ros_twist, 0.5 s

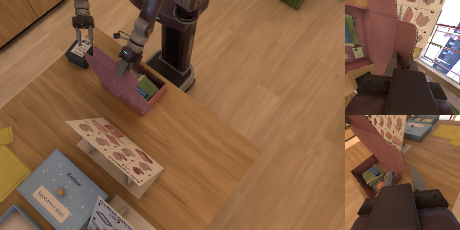R 474 -108 234, 64 64 -42, 71 -70 0, 45. L 517 191 327, 71 0 -70, 70 0 71, 29. Base. Camera 864 704 1355, -31 -20 -93, -63 78 4

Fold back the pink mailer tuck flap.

right_twist: {linear: {x: 0.000, y: 0.000, z: 0.000}, angular: {x: 0.00, y: 0.00, z: 0.00}}
right_gripper: {position: 0.045}
left_twist: {linear: {x: -0.020, y: -0.001, z: -0.021}, angular: {x: 0.00, y: 0.00, z: -0.01}}
left_gripper: {position: 0.021}
cmd_vel: {linear: {x: 0.000, y: 0.000}, angular: {z: 0.000}}
